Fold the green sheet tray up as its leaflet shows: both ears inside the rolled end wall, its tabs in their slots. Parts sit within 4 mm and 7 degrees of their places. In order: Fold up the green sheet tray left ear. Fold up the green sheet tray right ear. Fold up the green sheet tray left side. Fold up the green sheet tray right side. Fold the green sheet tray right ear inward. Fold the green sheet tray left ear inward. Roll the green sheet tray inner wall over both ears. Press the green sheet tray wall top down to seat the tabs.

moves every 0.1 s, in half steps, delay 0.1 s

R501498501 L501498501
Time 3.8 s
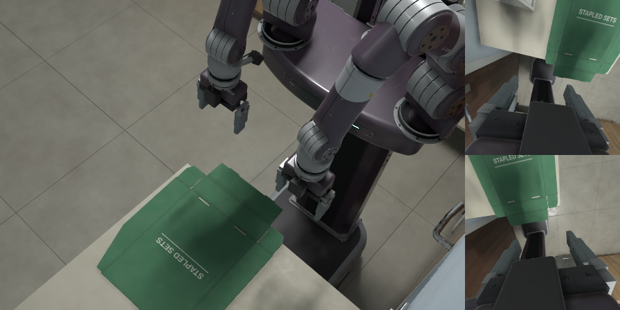C557 R506764447500600500424500565094e525645474 L549773399500600500424500565094e577653415

B498495500
B495484500
B490469500
B486456500
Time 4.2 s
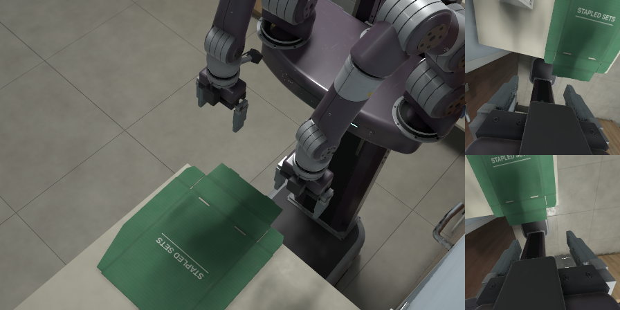C557 R503763451500600501424499565094e522645480 L546773403499600501424499565094e573653420

B483449500
B483449500
B485455500
B490466500
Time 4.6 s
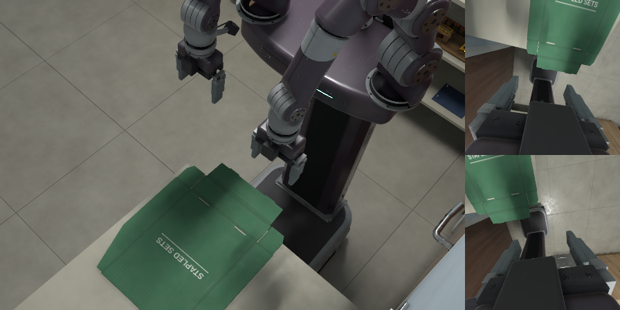C557 R490764473500600500424501565094e511645498 L533772425500600499424501565094e562653439

B495482500
hold
hold
hold
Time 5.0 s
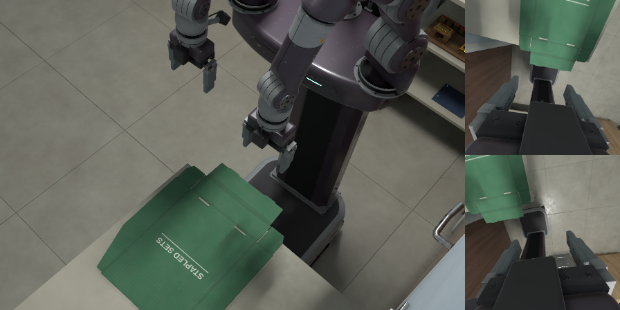C557 R488764475500600500424500565094e509645502 L531773427500600500424500565094e560653442

hold
hold
L499498507
hold
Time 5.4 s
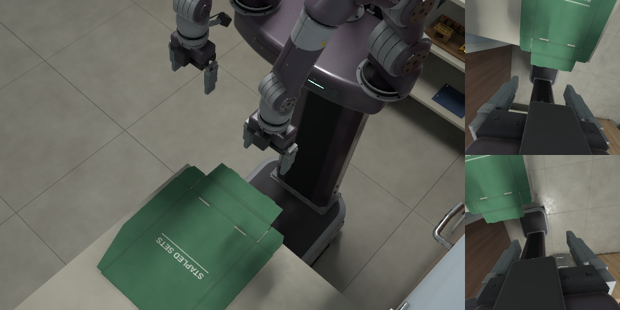C557 R488764475500600500424500565094e508645502 L531773427500600500424500565094e559653442

hold
hold
R503504500e500506500 L503506500e500506500
R501520501e500522500 L501520501e500522500
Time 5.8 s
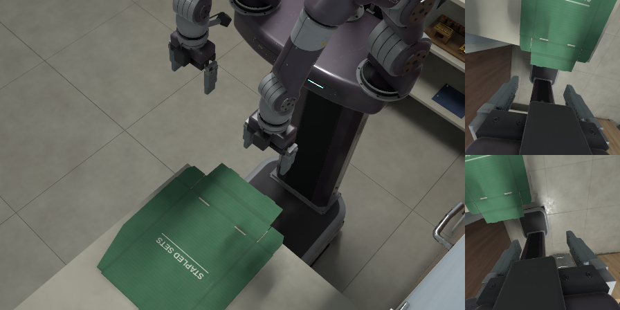C557 R489764475500600500424500565094e508646502 L532773427500600500424500565094e559654442

R501538504e500538500 L500536503e500538500
R500548503e499546499 L500546503e499546499
R501548501e497546497 L501548501e497548500
R503542500e500544500 L503542500e500544500
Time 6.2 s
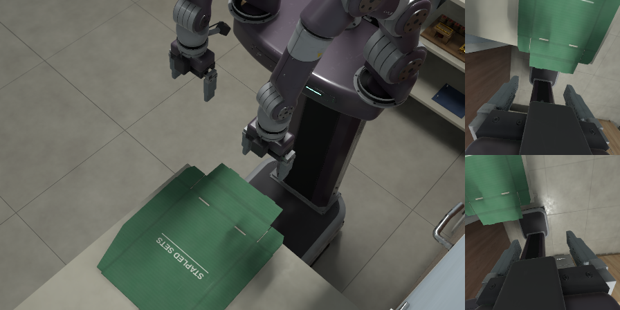C557 R488773475500600500424500565094e508654501 L531783427500600500424500565094e559663442

R503530500e506536506 L503530500e506534503
hold
R503500503
hold
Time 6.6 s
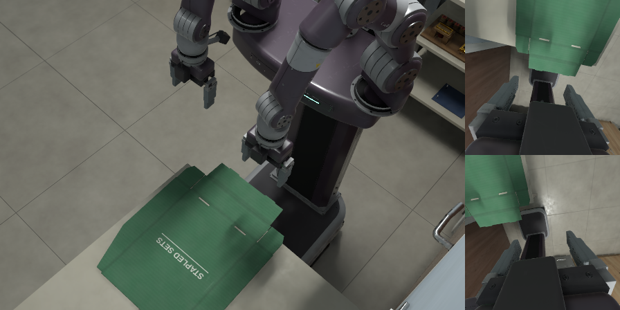C557 R488777475500600500424500565094e509659502 L532786427500600500424500565094e560667442

hold
hold
R504530501500500500460 L507526504500500500460
R506560503500500500460 L514554506500500500460
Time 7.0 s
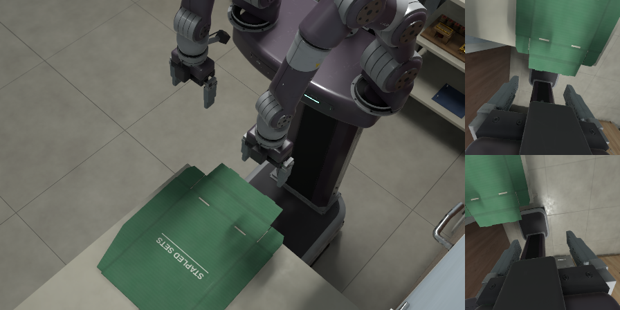C557 R488778475500600500424500565094e508659502 L531787427500600500424500565094e559667442

R504576501500500500460 L518568507500500500460
R503576500500500500470 L520568509500500500473
R504576501 L523568511
R506576500499500501500 L523566511
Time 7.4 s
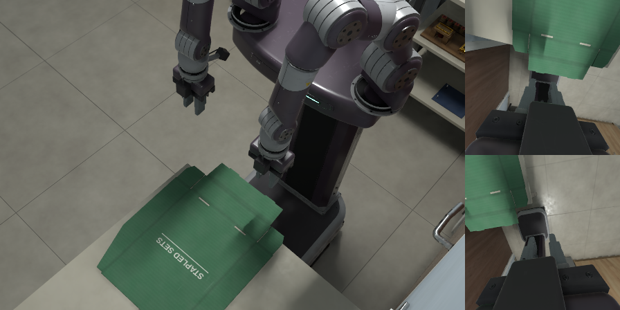C557 R489793475501600501424500565028e501667491 L535801428501600500424500565029e552675438

R508574500 L520560509
R510570501 L518556504
R506562500 L517546500
R504556499 L517536497
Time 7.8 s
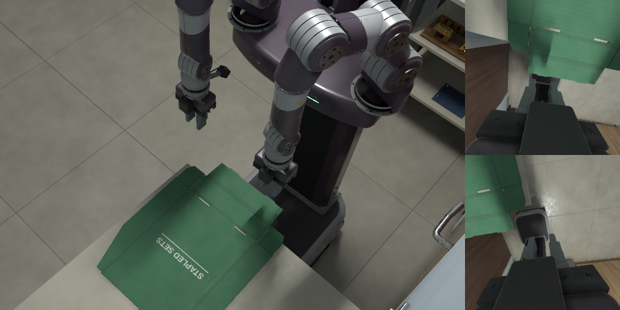C557 R490809475500600501424500565028e494680481 L539814429501600500424500565029e546686434

R504544499 L514526494500500503500
R504534499497500500500 L514520492503500506500
R506528500496500499500 L514516489506500508500
R506526497493500496500e486528500 L514514489508500511500
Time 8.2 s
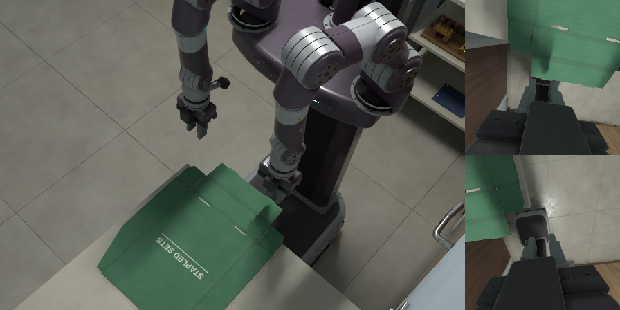C557 R491819474501600499424501565028e490692474 L542820427497600502424496565029e544693427

R507522496489500491500 L513512490510500516500
R508518497484502487500 L511510489513498521500
R510514499480502483500 L511508489516498524500
R510514496476502482500 L513506487517498525500
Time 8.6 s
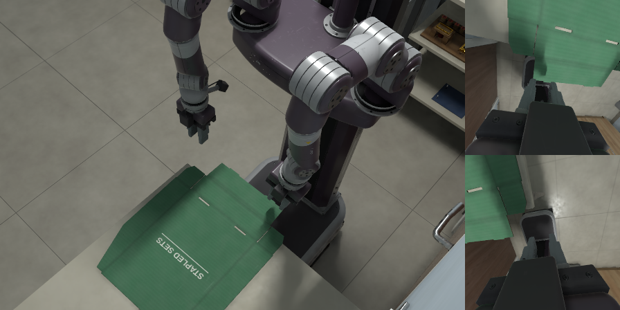C557 R492823473508599491425512565028e486696475 L544822425486598510425482564029e548696418

R513512493473502479500 L511506486520500528500
R514510492472502477500 L513504487521500530500
R513508493472502474500 L511504489521498530500
R511506492469502474500 L511504489521498530500
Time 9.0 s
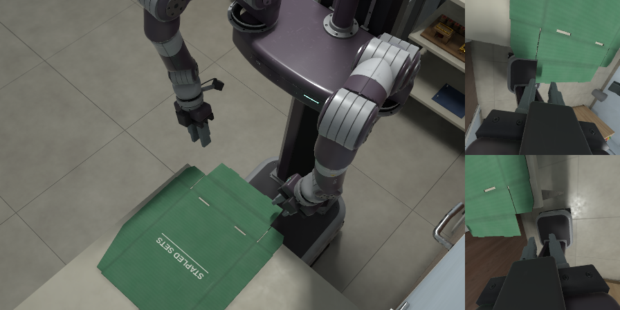C557 R494825472523594473429535562028e473702479 L546824422466591524430459559029e560701402

R509506492469502474500 L510504490521498530500
R509506492469502474500 L509504492521500530500
R509506492472502474500 L507504493520500528500
R510506493473502476500 L507506493520498525500
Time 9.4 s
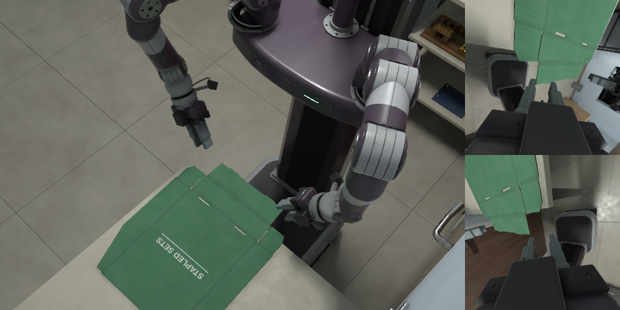C557 R496827470539580454439560553028e461712488 L548825420448577537441437550029e574710391

R510506493476504479500 L508506494517498523500
R508506494477504480500 L507508496517498523500
R508508494477504480500 L506508494517498523500
R508508494477504480500 L506508494516498521500
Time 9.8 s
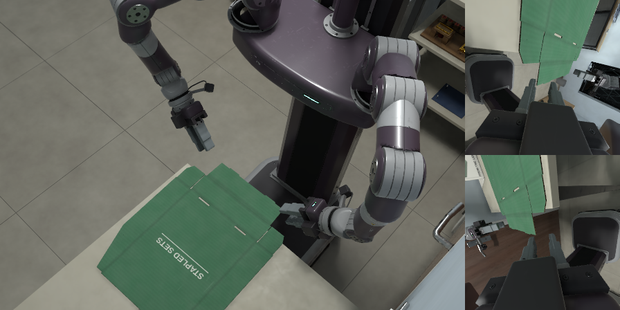C557 R498829468550562439453578541028e453726498 L549827418435560546454420539029e587723385

R507506493479504482500 L504508496516498521500
R508504494480504483500 L504508496516498521500
R508504494482504482500 L504508496516498521500
R507504493482506482500 L506506494514498520500
